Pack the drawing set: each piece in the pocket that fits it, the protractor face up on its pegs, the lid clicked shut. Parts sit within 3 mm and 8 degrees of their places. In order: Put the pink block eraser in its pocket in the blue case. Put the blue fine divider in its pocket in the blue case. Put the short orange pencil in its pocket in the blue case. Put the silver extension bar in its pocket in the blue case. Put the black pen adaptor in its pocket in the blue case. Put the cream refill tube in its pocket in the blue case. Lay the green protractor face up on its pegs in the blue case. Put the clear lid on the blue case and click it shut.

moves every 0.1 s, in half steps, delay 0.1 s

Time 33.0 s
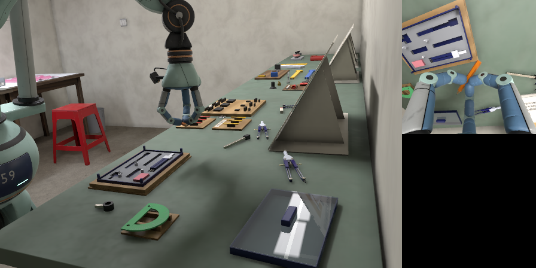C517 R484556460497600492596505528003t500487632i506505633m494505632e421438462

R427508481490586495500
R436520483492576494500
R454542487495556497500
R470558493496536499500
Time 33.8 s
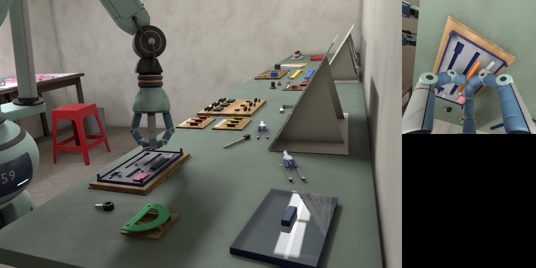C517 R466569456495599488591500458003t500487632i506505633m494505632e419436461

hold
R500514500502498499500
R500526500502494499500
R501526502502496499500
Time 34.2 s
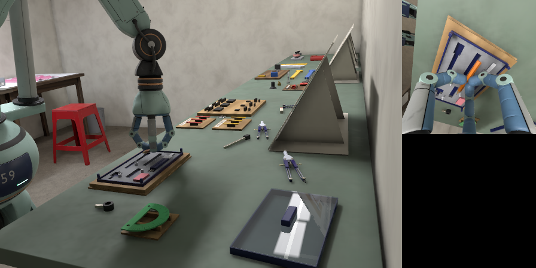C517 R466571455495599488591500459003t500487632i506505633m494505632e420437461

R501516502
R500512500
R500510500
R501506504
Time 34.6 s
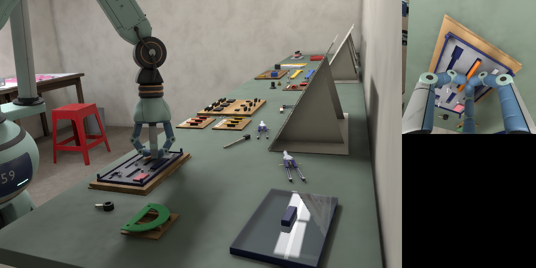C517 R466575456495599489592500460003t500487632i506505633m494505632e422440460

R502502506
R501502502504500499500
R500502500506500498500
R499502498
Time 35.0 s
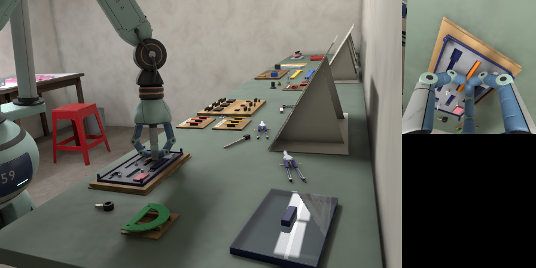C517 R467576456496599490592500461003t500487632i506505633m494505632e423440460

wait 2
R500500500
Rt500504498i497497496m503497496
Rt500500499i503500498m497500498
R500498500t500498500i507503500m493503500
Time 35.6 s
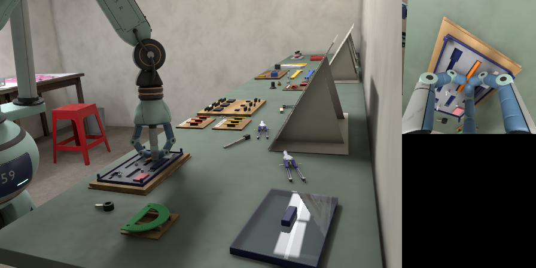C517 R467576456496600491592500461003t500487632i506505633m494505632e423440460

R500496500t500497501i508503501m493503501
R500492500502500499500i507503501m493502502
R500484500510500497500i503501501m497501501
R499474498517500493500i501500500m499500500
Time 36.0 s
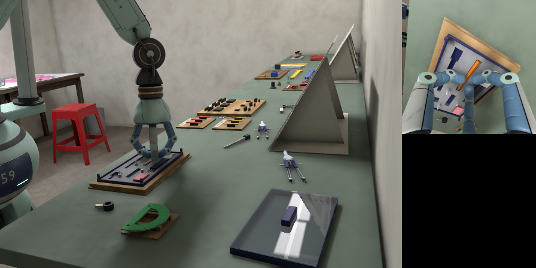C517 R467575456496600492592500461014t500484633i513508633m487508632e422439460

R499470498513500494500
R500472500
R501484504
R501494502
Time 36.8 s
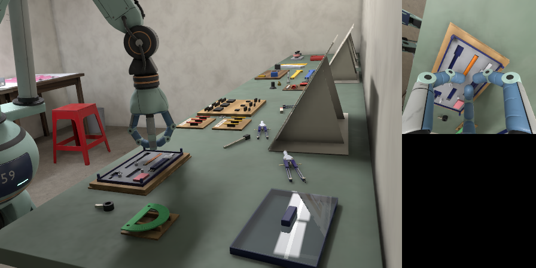C517 R467568457499600500592500461016t500484633i514508633m486508633e417435458

R524450515500506500500
R545448528500510500500i502501500m498501500
R574462541500516500500
R594486550500520500500
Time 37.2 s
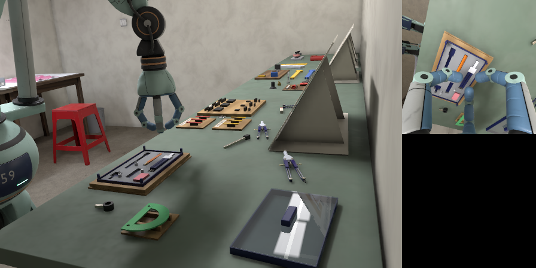C517 R474557461500600500590500456026t500479633i518511633m482511633e414432460

R606498556502522499500
R607500558502522499500
R607500560499522498500
R607502560499524498500
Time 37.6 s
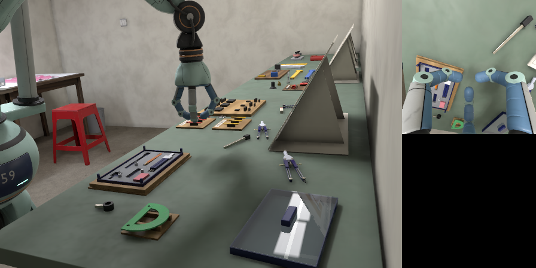C517 R496556473499600500581501442026t500479633i518511633m482511633e425442465

R606504556501522497500
R596510549501520497500
R575528537499516498500
R551546521499510498500
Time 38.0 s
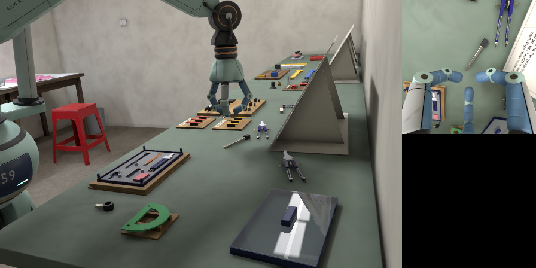C517 R518558484499600500571500429026t500479633i518511633m482511633e437459473

R526546509
R507536502
R500520500
hold
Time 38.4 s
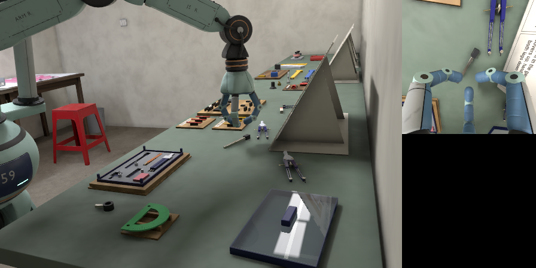C517 R522566486500600500569500427026t500479633i518511633m482511633e443471475

hold
hold
R500520500500498500500
R500540500500496500500
R500550500500496500500
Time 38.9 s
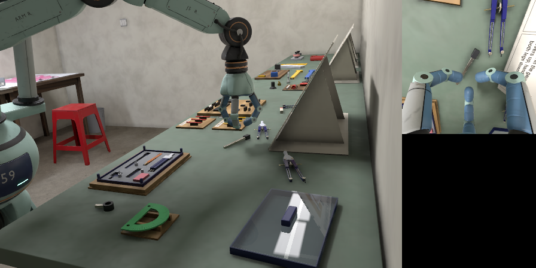C517 R523568486500600500569500428026t500479633i518511633m482511633e443472475

R503544501
R500534500
R500522500
R500512500
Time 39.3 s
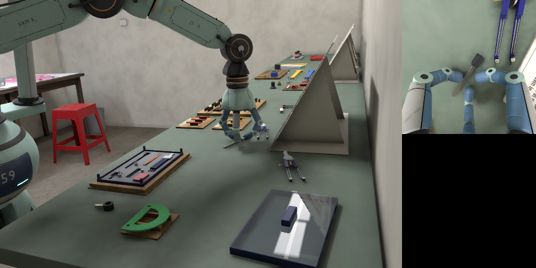C517 R523577486500600500570500429026t500479633i518511633m482511633e445478475

hold
hold
hold
Rt500506500i495497500m504497500
hold
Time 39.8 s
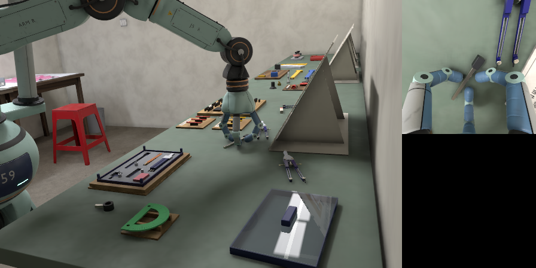C517 R523579486500600500570500429026t500479633i518511633m482511633e445479475

Rm504498500
Rt500505500i495497500m505498500
Ri495497500m505498500
Rt500504500m504497500
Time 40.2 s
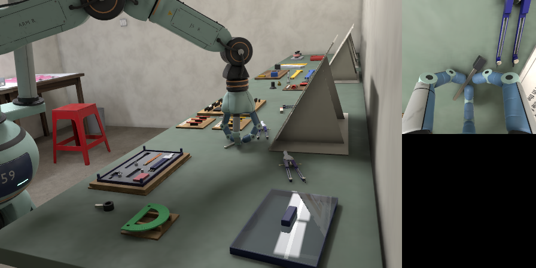C517 R523579486500600500570500429013t500486633i512507633m487508633e445479475

Rt500499499i499499499m504497500
Rm505497500
Rm505497499
Rm505497499
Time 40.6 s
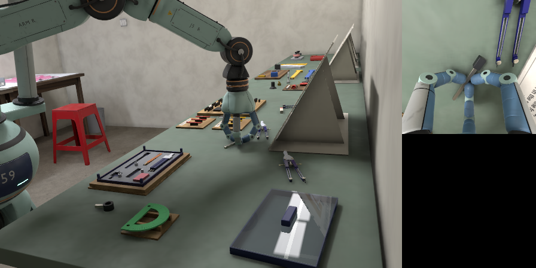C517 R523579486500600500571500429009t500485633i510506633m491506633e445479475

Rt500502499i499499499m501498498
Rt500504498i496498498m503497497
Rt500506497i493496496m505496495
Ri493496496m506495495
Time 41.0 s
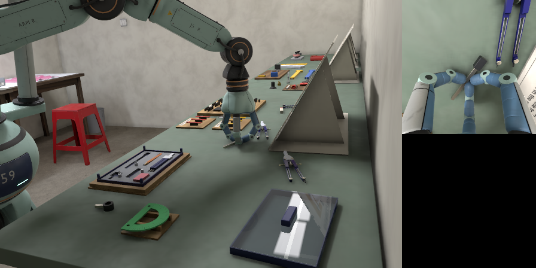C517 R523579486500600500571500429006t500486632i509506632m493505633e445479475

Rt500506497m506495495
R500492500i496496497
R500480500i497496497
R491456497500498500500i496496497m506495495
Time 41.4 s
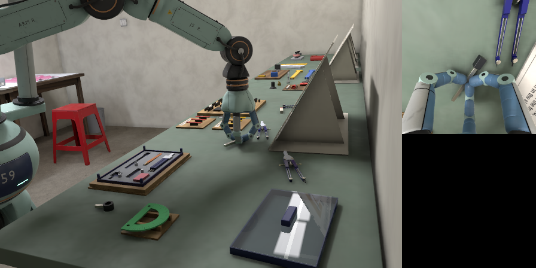C517 R523578486500600500570500429004t500487632i507505631m494505632e445478475

R478430490499496503500
R453416479497492505500i495496496m506495495
R424422468494486508500
R405440459493482511500
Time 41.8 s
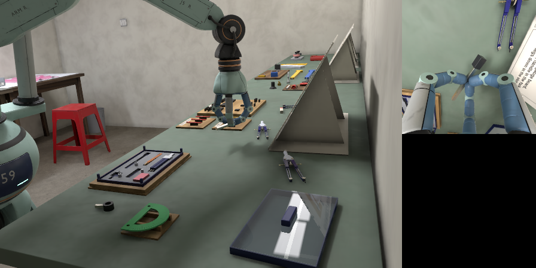C517 R515563483498600498574500432003t500487632i507505631m495504632e441466474

R395462454494482513500
R392480451492482515500
R391494449493480517500
R389500449493480517500
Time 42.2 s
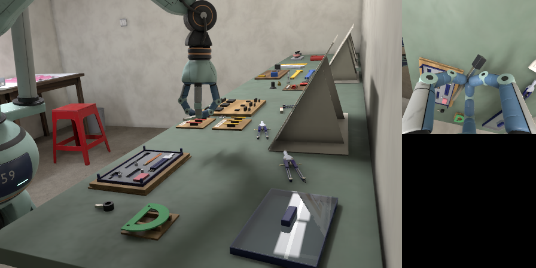C517 R493556473491599492582503443003t500487632i507505631m495504632e429446469

R386502446492480515500
R391504449494482514500
R399508453494482514500
R414522462496486514500
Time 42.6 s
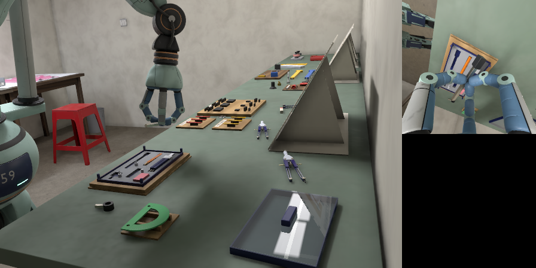C517 R469556462483598486589510456003t500487632i507505631m495504632e419436465

R440542475497490511500
R467550488498494507500
R486544496
R494528500
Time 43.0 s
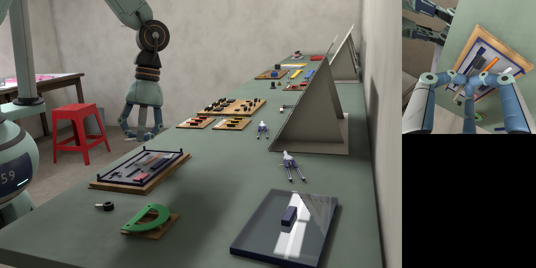C517 R458565458478596483591514461003t500487632i507505631m495504632e418435463

hold
hold
hold
R500504500496498487500
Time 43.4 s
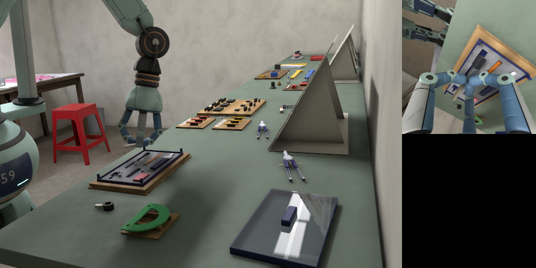C517 R457567458478596483591514461003t500487632i507505631m495504632e420437463

R499508498490496474500
R496508501488496470500
R497508503490498470500
R496508501490498470500
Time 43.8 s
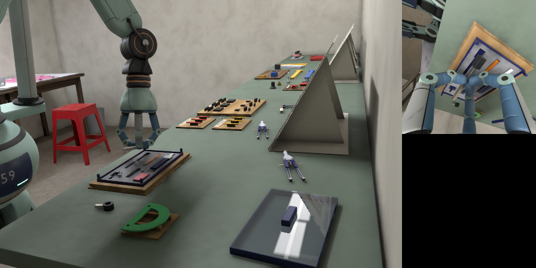C517 R457569458495597476593496463003t500487632i507505631m495504632e417434465

R498508501491496471500t500506497
R499510503494498483500
R499512503
R500510500499500498500
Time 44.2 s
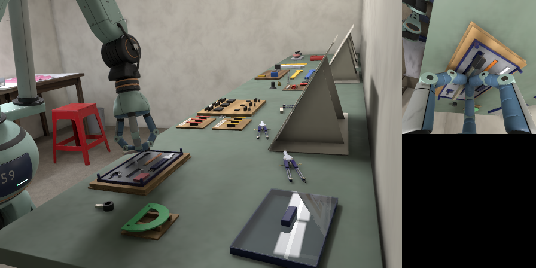C517 R457571458511595471591479465003t500487632i507505631m495505632e415432466

R500506500
R502504499
R502502499499498498500
R501502497495496491500
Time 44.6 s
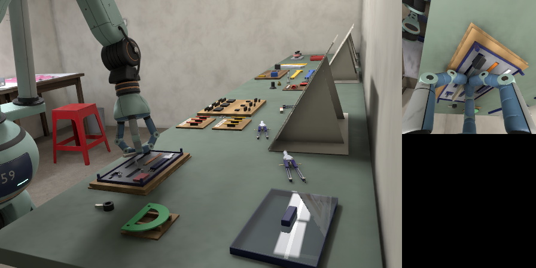C517 R458572458512595471591478465003t500487632i507505631m495505632e416433467

R498504501493496483500
R499504504494498487500
R502500506498500494500
R501502504499500496500
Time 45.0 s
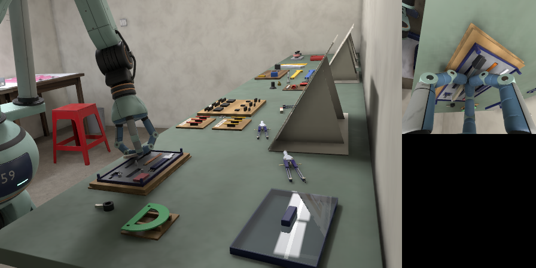C517 R458573458520593468590470468003t500487632i507505631m495505632e417434468

R500502500500498494500
R500502500
hold
hold
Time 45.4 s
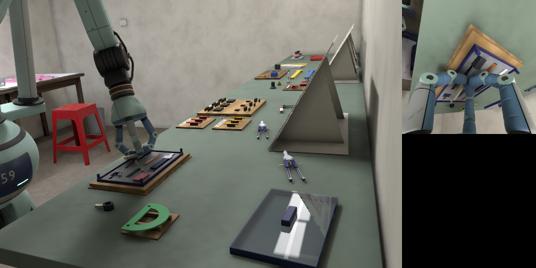C517 R458573458523592468589467469003t500487632i507505631m495505632e417434468

R500500500t500505497i496497497m505496496
Rt500502498i500499499m499499498
R500498500t500498500i505502501m493502500
Rt500497500i507503501m491503500
R500496500t500496500m492503501
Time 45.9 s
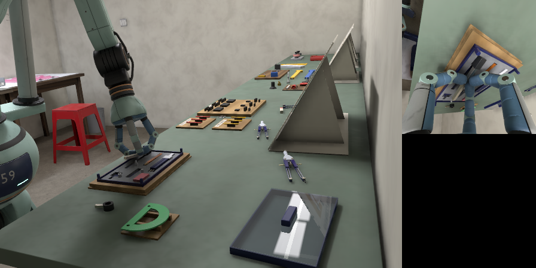C517 R458573458523592468589467469005t500487632i508506631m493505632e417434468

R499492498501500502500
R499476498509500510500t500499500
R501460497519500515500
R503452497524500517500
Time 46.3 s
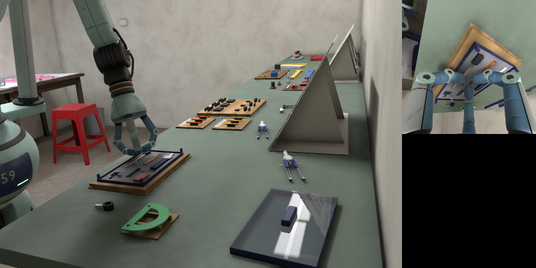C517 R458571458520593470590470468017t500483632i514508632m486508633e414432467

R503452497525500519500
R504452499527500519500m501500500
R504448499527500519500
R502450499524500517500
